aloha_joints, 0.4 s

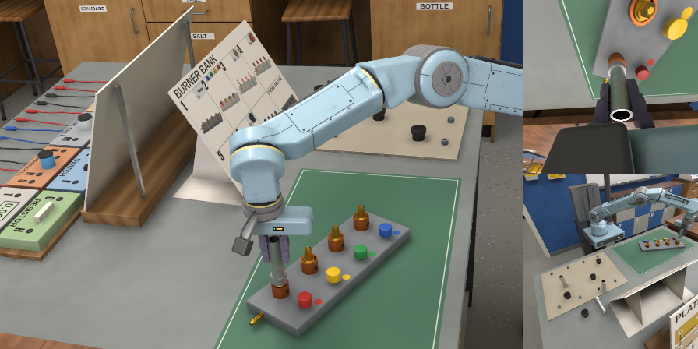R joints -30 60 17 46 -42 90 99, 617 412 111, 0 0 -100, -99 -13 0, 21. Torso joints 519. Base. Camera 262 1320 860, 31 -80 -52, -95 -30 -11
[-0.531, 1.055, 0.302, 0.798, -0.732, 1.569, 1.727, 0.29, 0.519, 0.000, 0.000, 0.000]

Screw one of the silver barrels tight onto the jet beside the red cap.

[-0.529, 1.044, 0.292, 0.818, -0.717, 1.556, 1.982, 0.17, 0.518, 0.000, 0.000, 0.000]
